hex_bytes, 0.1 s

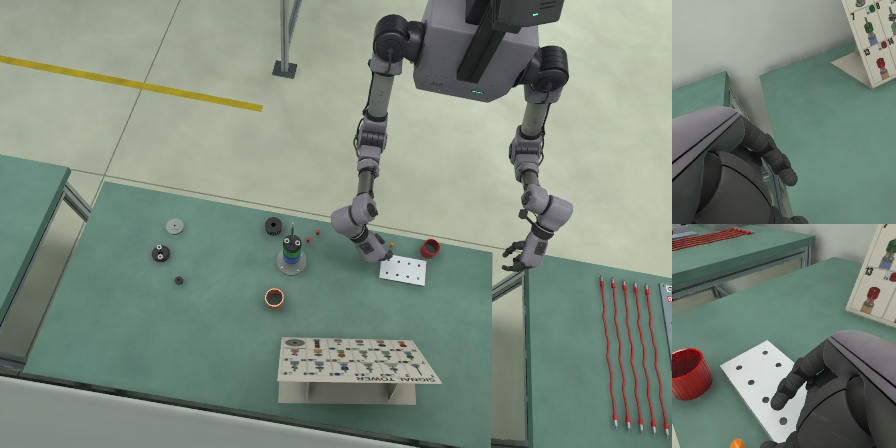R 304 1381 538, 49 80 34, 44 11 -89, 15, tips 15 26 124, 22 67 125, 5 44 75, -11 40 66, -27 38 59. L 677 1293 474, -30 95 5, 6 -4 100, 14, tips 15 -26 125, 22 -67 126, 5 -43 74, -11 -40 66, -27 -37 59. Base. Camera 1452, 9 91 41, 99 -10 0

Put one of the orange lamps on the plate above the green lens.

8107F982D800800800DA2800800800800800800800800800800800800800800800800800800800800800DA3800800800800800800800800800800800800800800800800800800
